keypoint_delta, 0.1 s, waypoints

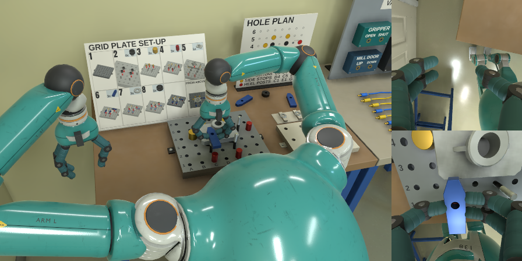R 75 697 782, 1 100 0, 97 -1 24, 20, tips 0 -21 129, 12 17 130, -12 17 130. L -245 599 560, 0 100 0, 92 0 40, 54, tips 0 36 145, 12 -34 146, -12 -35 146. Base. Camera 787, 2 65 76, 100 -3 0

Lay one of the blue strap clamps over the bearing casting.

R501504500513500504485500496t500511495i500491496m500491496 L500500502504500499496500495t500501500i500500500m500499500 B500500500
